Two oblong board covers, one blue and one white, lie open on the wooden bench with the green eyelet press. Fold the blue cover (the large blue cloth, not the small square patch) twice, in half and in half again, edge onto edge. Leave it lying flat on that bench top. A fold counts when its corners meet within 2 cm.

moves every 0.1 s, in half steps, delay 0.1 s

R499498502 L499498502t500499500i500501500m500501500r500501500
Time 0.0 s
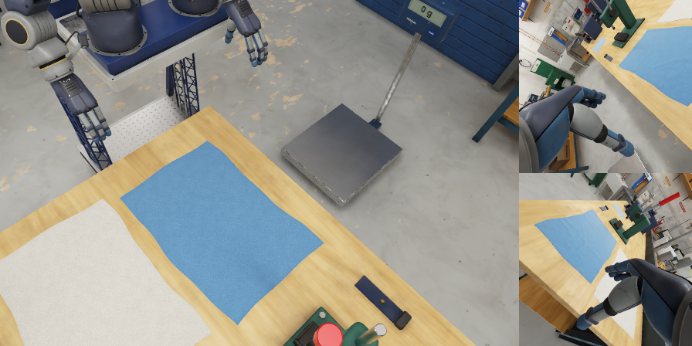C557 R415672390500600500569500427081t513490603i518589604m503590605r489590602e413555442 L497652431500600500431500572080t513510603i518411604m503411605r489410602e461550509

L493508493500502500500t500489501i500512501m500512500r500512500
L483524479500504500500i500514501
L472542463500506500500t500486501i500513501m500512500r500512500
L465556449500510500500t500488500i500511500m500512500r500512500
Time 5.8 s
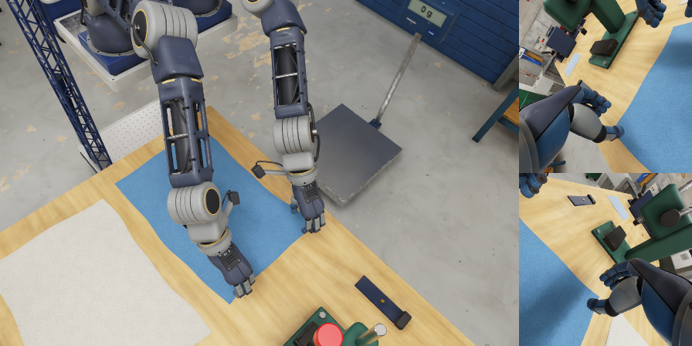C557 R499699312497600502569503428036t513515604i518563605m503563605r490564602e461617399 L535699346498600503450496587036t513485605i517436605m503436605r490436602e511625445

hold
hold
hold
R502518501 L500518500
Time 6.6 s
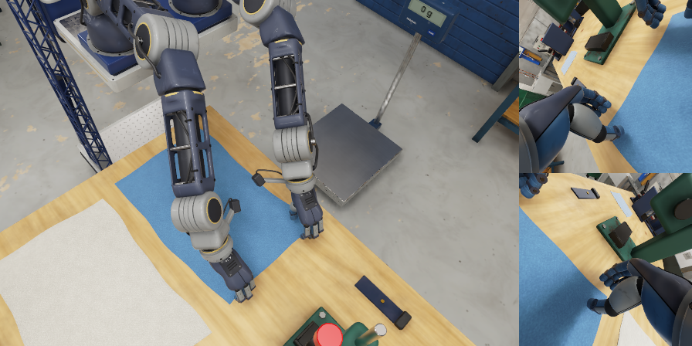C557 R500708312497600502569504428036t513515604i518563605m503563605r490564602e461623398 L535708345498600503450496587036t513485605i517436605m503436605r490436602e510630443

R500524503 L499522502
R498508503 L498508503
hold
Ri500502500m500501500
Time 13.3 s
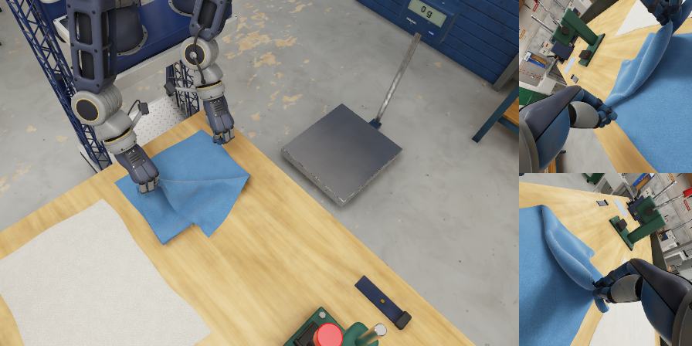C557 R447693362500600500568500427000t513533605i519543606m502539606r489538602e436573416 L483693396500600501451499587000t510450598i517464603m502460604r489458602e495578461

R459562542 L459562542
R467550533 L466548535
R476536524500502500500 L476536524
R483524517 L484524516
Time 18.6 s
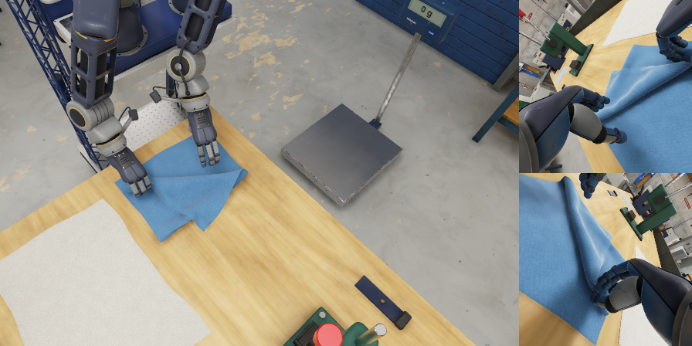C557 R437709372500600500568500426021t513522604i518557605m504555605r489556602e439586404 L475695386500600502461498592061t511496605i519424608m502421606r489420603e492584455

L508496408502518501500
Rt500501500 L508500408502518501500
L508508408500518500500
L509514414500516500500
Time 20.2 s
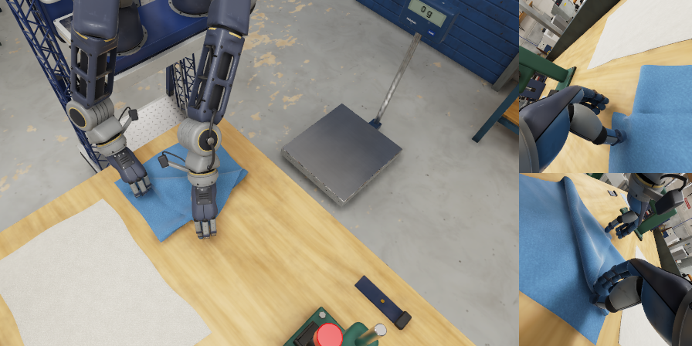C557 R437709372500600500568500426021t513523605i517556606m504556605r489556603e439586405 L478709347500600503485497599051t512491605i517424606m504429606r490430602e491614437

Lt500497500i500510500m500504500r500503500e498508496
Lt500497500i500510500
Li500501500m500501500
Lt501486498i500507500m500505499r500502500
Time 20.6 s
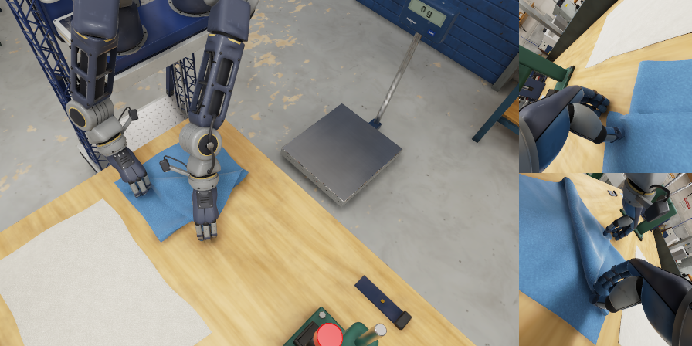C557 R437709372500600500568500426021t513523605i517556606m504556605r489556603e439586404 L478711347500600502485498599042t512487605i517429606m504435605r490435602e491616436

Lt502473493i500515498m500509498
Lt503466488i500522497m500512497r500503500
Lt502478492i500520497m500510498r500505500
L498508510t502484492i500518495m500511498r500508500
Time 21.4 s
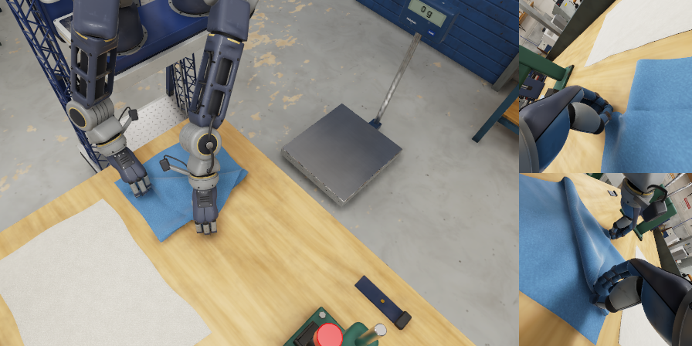C557 R437709372500600500568500426021t513523605i517556606m504556605r489556603e439586404 L478712348500600502485497599000t515453596i517448603m504455601r490446602e491615436

L499504512t502489494i500515495m500505499r500504500
L499502512t502489494r500504500
L498500510t502488493i500516494m500504499
L497498508i500517494m500504499r500503500
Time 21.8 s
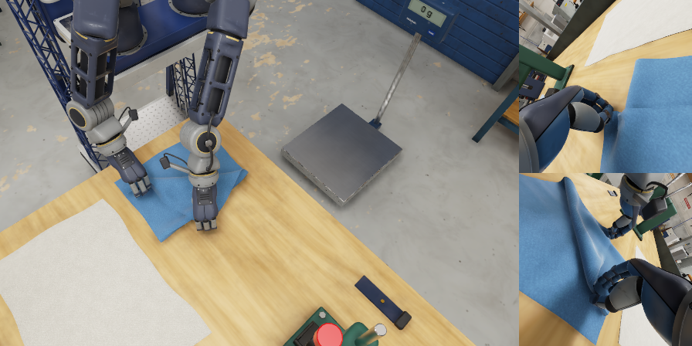C557 R437709372500600500568500426021t513523605i517556606m504556605r489556603e439586404 L478712349500600503485497599000t514452596i517448604m504459601r490452603e490614437

L498492506t498516508i500497502m500495504
L497486508t498512507i499501501m500498504r500506500
L497474518t498510507i499502501m500499504
L497462532t499503503i500505500m500503501r500506499
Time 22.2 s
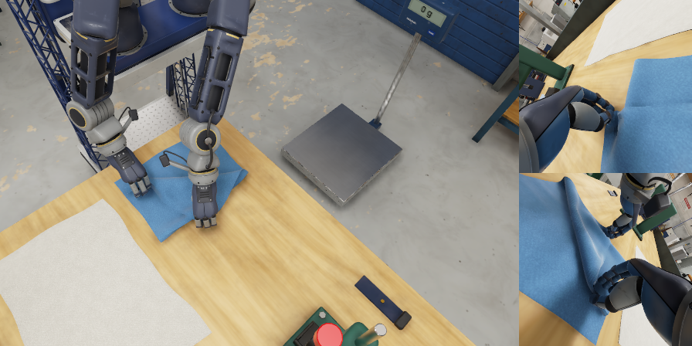C557 R437709372500600500568500426021t513523605i517556606m504556605r489556603e439586404 L478711350500600503485497599000t514459601i518448605m503458604r490455603e490612437

L496450544t499499501i500505500m500503500r500504499
L493442551t499497500i500506500
L497456539i500506500m500502500
L499480519i500507499
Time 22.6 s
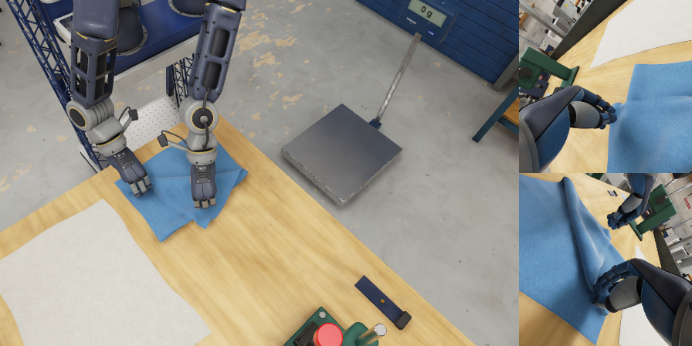C557 R437709372500600500568500426021t513523605i517556606m504556605r489556603e439586404 L477700359500600503485497599000t513462605i518452606m503461605r490461602e490599443

Li500508498
Lt499501500i500504499m500497500r500496500
Li499503499m500497499
hold
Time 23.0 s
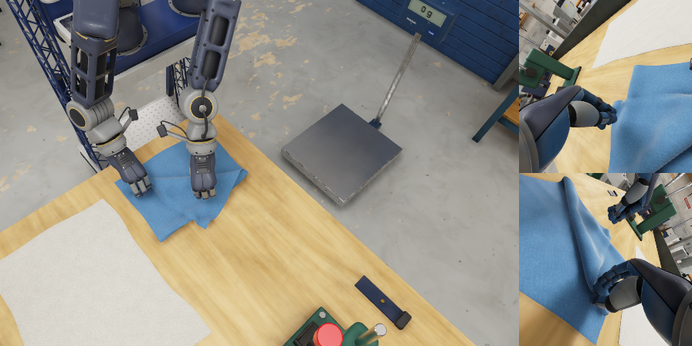C557 R437709372500600500568500426021t513523605i517556606m504556605r489556603e439586404 L477698361500600503485497599000t513463605i519455606m503461606r490461602e490596444

hold
Lt501485494i499510496m501503498
Lt502482492i499512495m501504498
Lt502480491i499513495m501505498
Lt503479490i498514494m500506498
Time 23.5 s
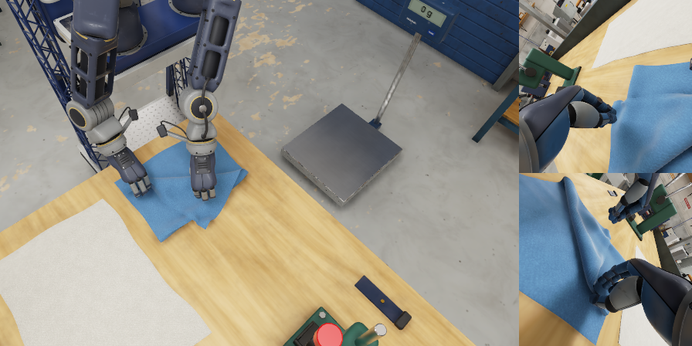C557 R437709372500600500568500426021t513523605i517556606m504556605r489556603e439586404 L477698361500600503485497599000t512462604i518456606m504459605r490458602e490596444

Lt503481490m500505497
Lt500503501i497500500m499499501
Lm500498500
Lm500498501
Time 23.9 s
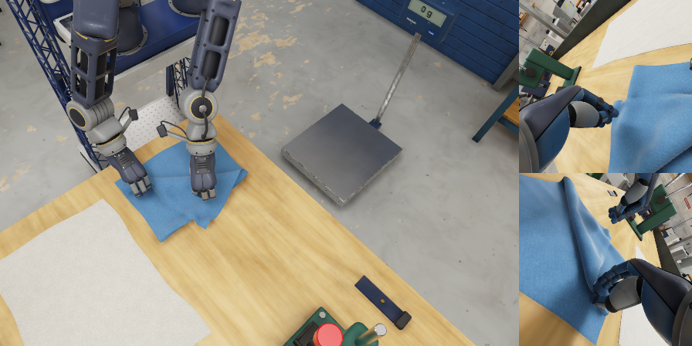C557 R437709372500600500568500426021t513523605i517556606m504556605r489556603e439586404 L477698361500600503485497599000t513455602i521461604m503460604r490458602e490596444

hold
Lt502494497i499508497m500502499
Li499508497
Lt502495498i499507497
Lm501502499
Lt503491496i498508496m501503498
Lt503488494i498510496m501504498
Lt503485492i498512495m501505497
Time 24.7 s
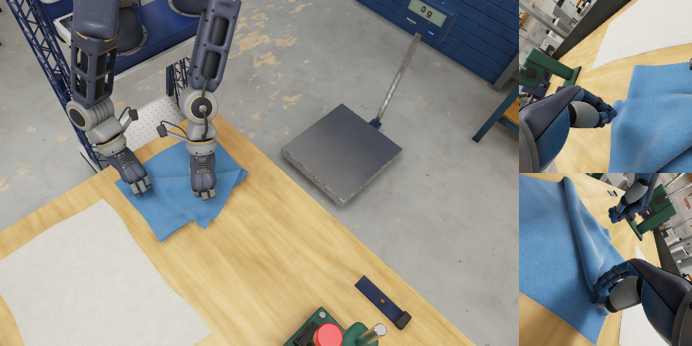C557 R437709372500600500568500426021t513523605i517556606m504556605r489556603e439586404 L477698361500600503485497599000t512456602i518459605m503459604r490458602e490596444

hold
Lt502496498i499506497m500502499
hold
Lt502494497i499507497m500503499
Lt504483490i498513494m501506497
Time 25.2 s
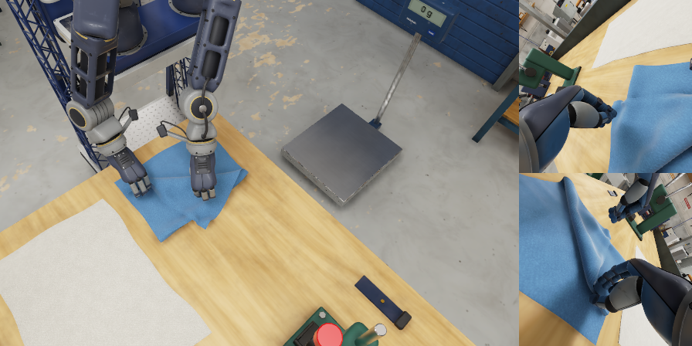C557 R437709372500600500568500426021t513523605i517556606m504556605r489556603e439586404 L477698361500600503485497599000t511456602i518459605m503459604r490458602e490596444

Lt504481489i498514493
Lt504483491i498513494
Lt504483490i498513493
Lt504484491i498512494
Lt504487493i499511495
Lt504485492i499512494
Lt504486492
Lt504487493i500512495m501506497
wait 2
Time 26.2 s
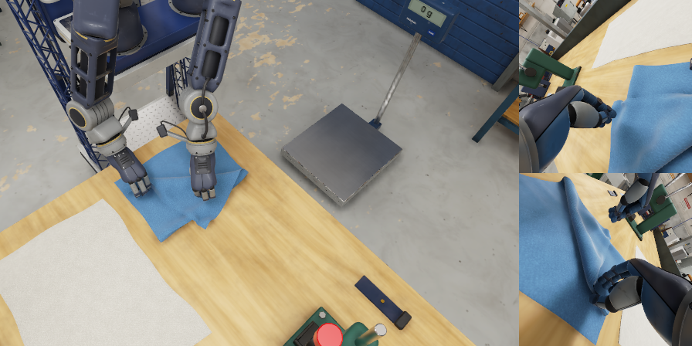C557 R437709372500600500568500426021t513523605i517556606m504556605r489556603e439586404 L477698361500600503485497599000t511454601i517459605m503459605r490458602e490596444

Lt503494497i500508496m501504498
hold
Lt504491496i500510496
Lt505484491i499513494m501507496
Li499514493
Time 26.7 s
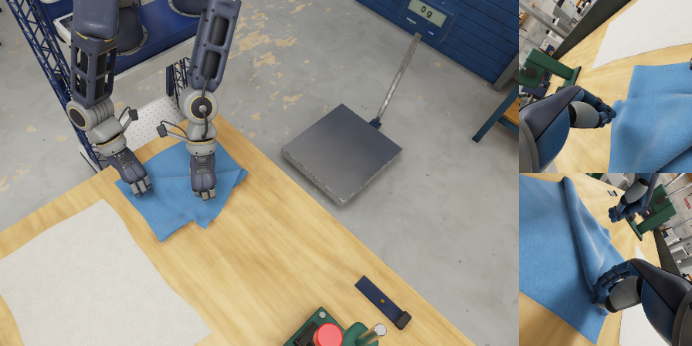C557 R437709372500600500568500426021t513523605i517556606m504556605r489556603e439586404 L477698361500600503485497599000t511454601i517459605m503459605r490458602e490596444

Lt503491496i499509496m501504498
Lt503492496
Lt504489494i499509495m501505497
Li500510496
Lt505487493i500511494
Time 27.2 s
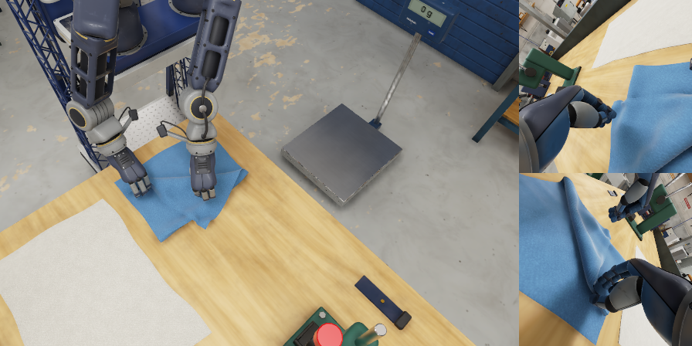C557 R437709372500600500568500426021t513523605i517556606m504556605r489556603e439586404 L477698361500600503485497599000t510453601i516460605m503459605r490458602e490596444

Lt505486492i500513494m502507496
Lt504489494i499510495m502505497
Lt504486492i498510495m502506497
Li499511495
Lt506482489i500513493m502508495
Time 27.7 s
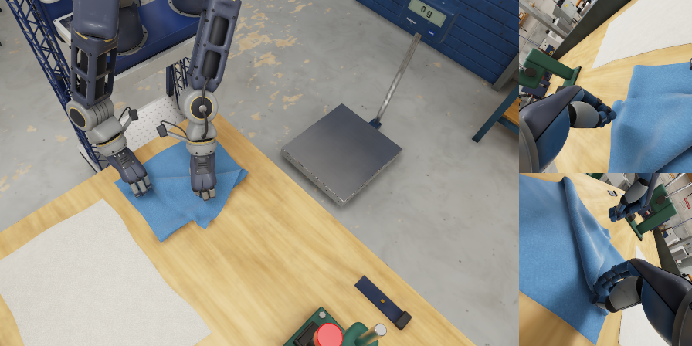C557 R437709372500600500568500426021t513523605i517556606m504556605r489556603e439586404 L477698361500600503485497599000t510452600i516462603m503459605r490458602e490596444

Lt505483490i498512494m501508496
hold
Lt504478485i498514492m499509495
L499498502t504484490i498511494m500507496
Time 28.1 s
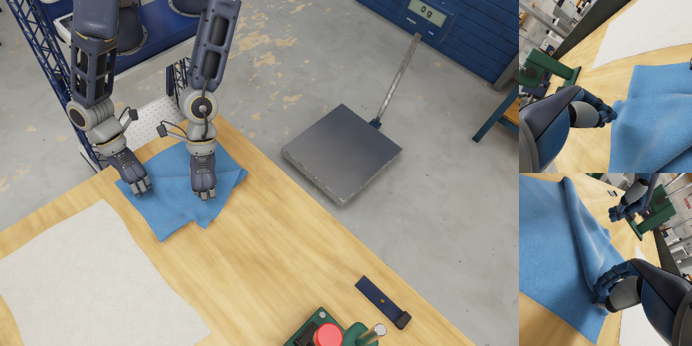C557 R437709372500600500568500426021t513523605i517556606m504556605r489556603e439586404 L477698361500600503485497599000t512452600i518463604m504459605r490458602e490596444

L500498497500510500500t503495497i499504498m500499499r499494502
L500500493500522500500t501522506i501483504m499479503r499477503
L500502490500528500500t500546506i502462503m500464502r499467501
L500502490500532500500i502463502m499467502r500468499
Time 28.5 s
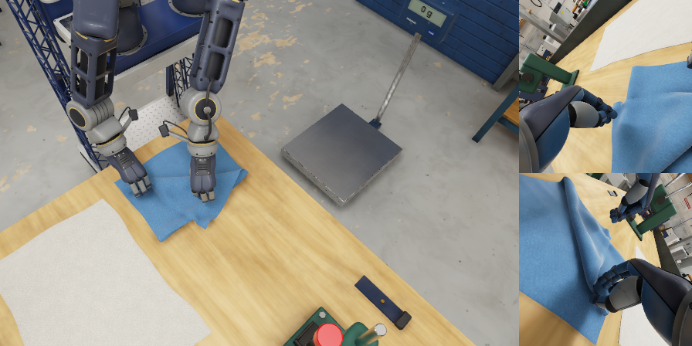C557 R437709372500600500568500426021t513523605i517556606m504556605r489556603e439586404 L477698360500600503493497600000t512452600i518460604m503457604r489451604e492598444

L501502488500534500500t502540502i499469500m501479500r501480497
L501500488500534500500t501519498i498486498m501489498
L501500488500536500500t501509498
L501500488499536502500i499497499
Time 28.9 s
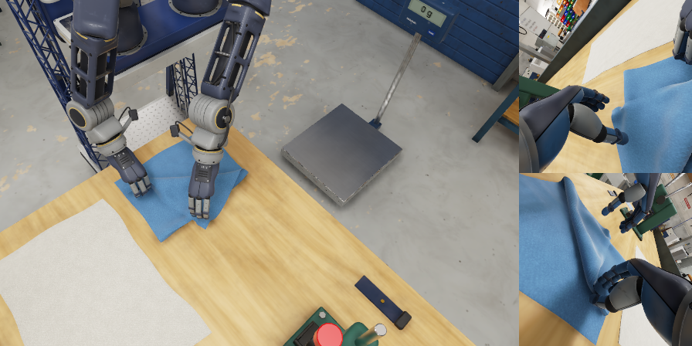C557 R437709372500600500568500426021t513523605i517556606m504556605r489556603e439586404 L477699357501600504518496598062t512498606i519422606m503424606r489420602e504608446

L501502488499534502500
L501502488498534499500m500499500
L499500487498536499500
R499498502 L499500487500534500500
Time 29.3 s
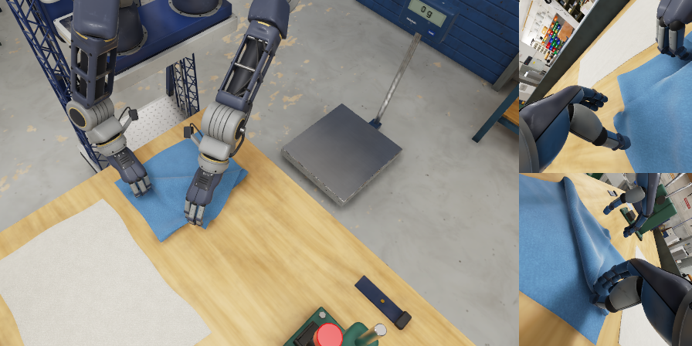C557 R437709372500600500568500426021t513523605i517556606m504556605r489556603e439586404 L477700354501600503543496590069t512502604i518419606m503420605r489419602e513622446

L500502490500530500500
L500502493500526500500
L501500496498518499500
hold
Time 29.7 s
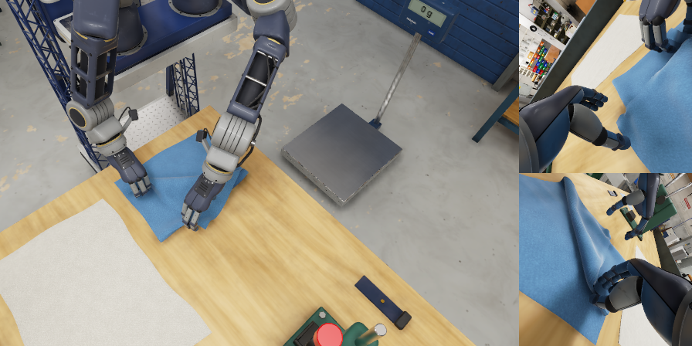C557 R437709372500600500568500426021t513523605i517556606m504556605r489556603e439586404 L477701351502600503562496578070t512502604i518419606m503419605r489419602e513633445

hold
L499516504t500496500i500503500m500503500r500504500
L500534507t500487500i500511500m500512500r500513500
L498544506i500511500e501534498
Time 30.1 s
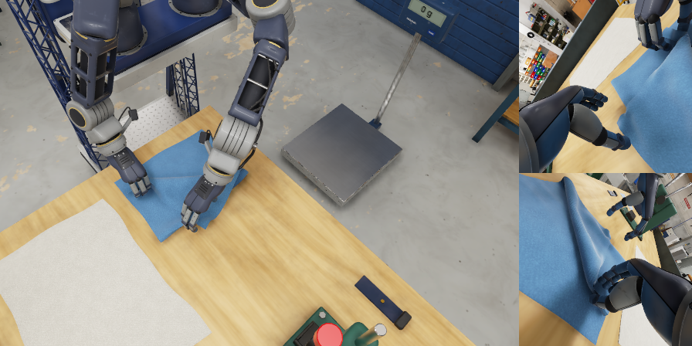C557 R437709372500600500568500426021t513523605i517556606m504556605r489556603e439586404 L477702351502600502565497576069t512501604i518420606m503420605r489420602e513635444

L499544504t500488500i500511500m500512500r500512500
L499536504t500496500i500504500m500505500r500505500
L499520502t500496500i500504500m500505500r500504500
L499508502t500501500i500501500m500501500r500503500
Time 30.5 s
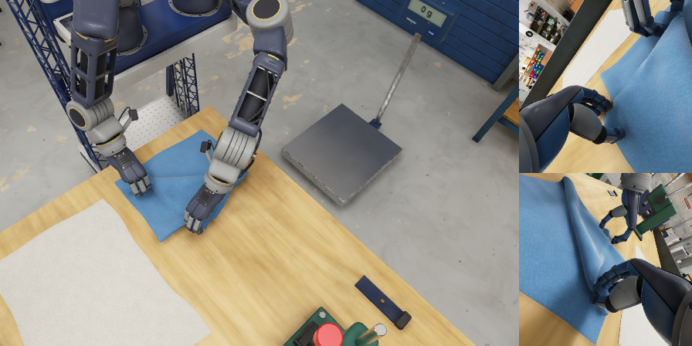C557 R437709372500600500568500426021t513523605i517556606m504556605r489556603e439586404 L477711351502600502565497576042t512488604i518433606m503433605r489434602e513641444

Lt501492499i500505499m500503499r500505500
Lt502479496i500512498m500506499r500505500
Lt503468491i499519496m500510498r500504500
Lt502478493i499517497r500504500
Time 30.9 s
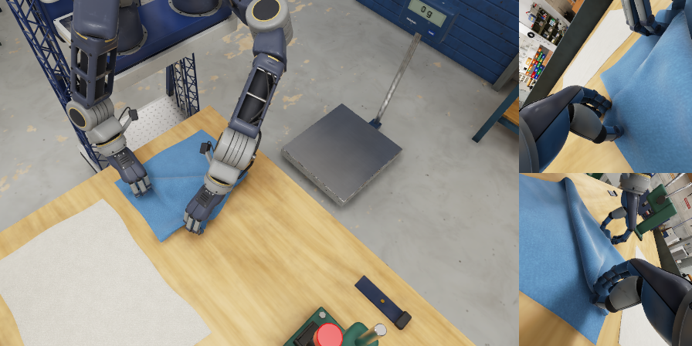C557 R437709372500600500568500426021t513523605i517556606m504556605r489556603e440586404 L477712351502600502565498576032t513481604i518435605m503437605r489438602e513641444

L503506507t501485494i500513497m500509498r500506500
L503504507t501487495i500512497m500509499r500507500
L504504508t501486494i500513496m500508499r500506500
L506504509t501485493i499514496m500507499r500505500
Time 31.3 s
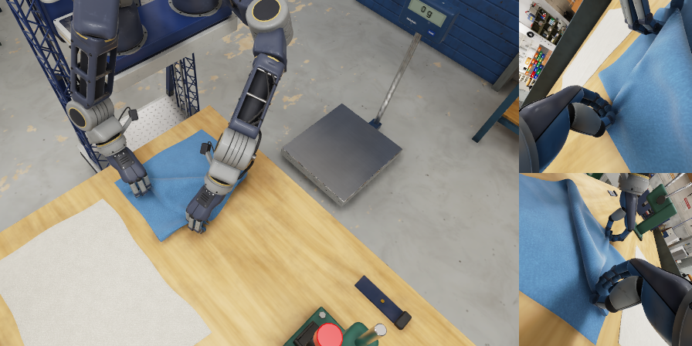C557 R437709372500600500568500426021t513523605i517556606m504556605r489556603e439586404 L477712351502600502565497576000t515461598i517449603m503448603r489444602e513641444

L506506512t502484491i499517494m500508498r500505500
L506506512t502483491i500518494m501508498r500505500
L509506511t502482490i500519493m501508498r500504500
L508506510i500520492m501508497r500504500
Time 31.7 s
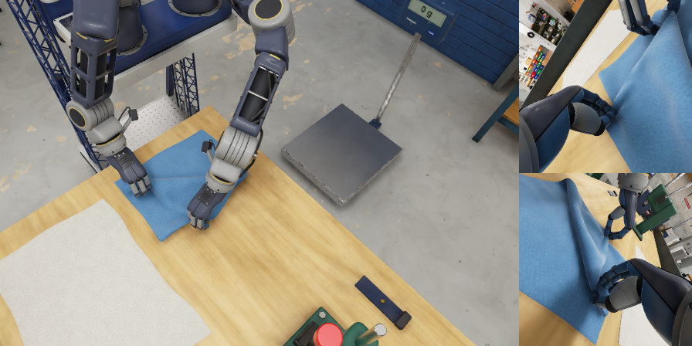C557 R437709372500600500568500426021t513523605i517556606m504556605r489556603e439586404 L478712352502600502565498576000t514460600i516449604m503451603r489451602e514641445

L506506509t502480489i499521492m500509497r500503500
Lr500503500
Lt502480488i499521491
L504506505t503478487i501522491m501509496r500502500
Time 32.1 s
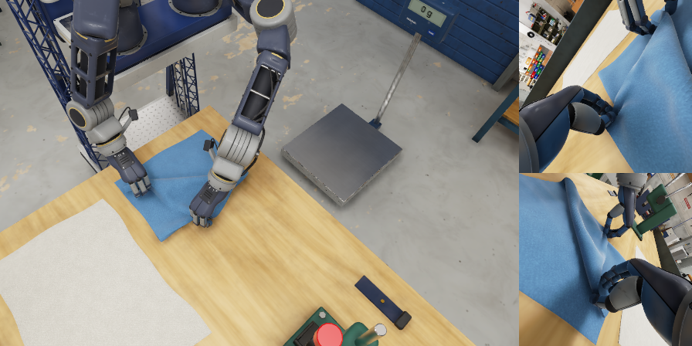C557 R437709372500600500568500426021t513523605i517556606m504556605r489556603e440586404 L479712353502600502565497576000t514461600i515449605m503453604r489455602e515640446

hold
hold
L498504506t501481490i498519492m500508496r500502500
L500500507t500485493i499517493m499507497
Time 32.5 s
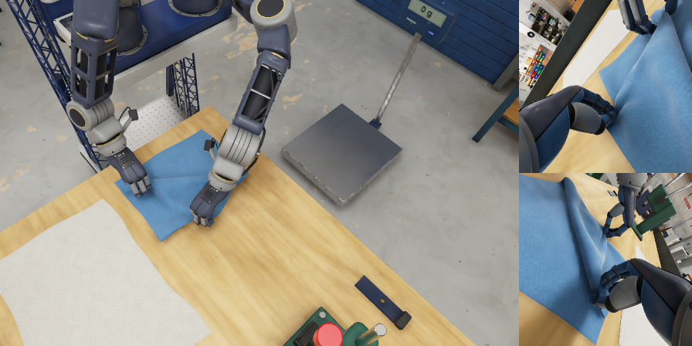C557 R437709372500600500568500426021t513523605i517556606m504556605r489556603e439586404 L479711353502600502565497576000t516461601i518450606m504454605r489457602e515640446

L500496507t499487494i497515494m499506497
L501488508t499489496i493511496m500506498r500501500
L500472522t500490496
L495456535500498500500t502491497m501505498
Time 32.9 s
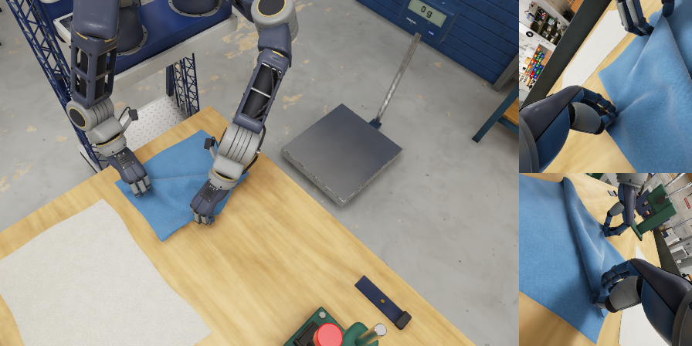C557 R437709372500600500568500426021t513523605i517556606m504556605r489556603e439586404 L480711354502600502565497576000t513461601i519451606m503453605r489458602e516639447

L495444545500492500500t502492497r500501500
L497442549500486500500i499511496
L499462533500488500500t502492497e516454526
L498486513e506490509
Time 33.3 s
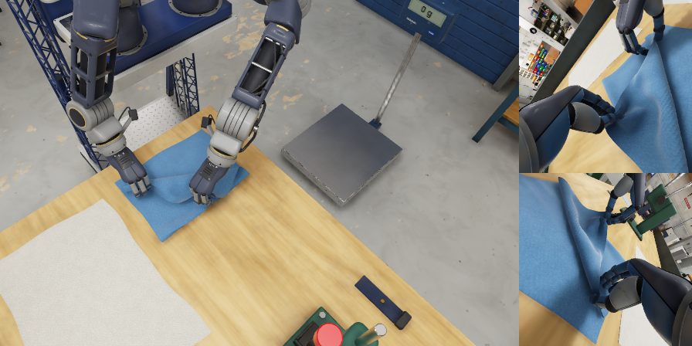C557 R437709372500600500568500426021t513523605i517556606m504556605r489556603e439586404 L479700363502600502560497580000t512462602i518451606m503453606r489459602e521625453

L498498503t502493497
hold
hold
hold
L499488519500492500500
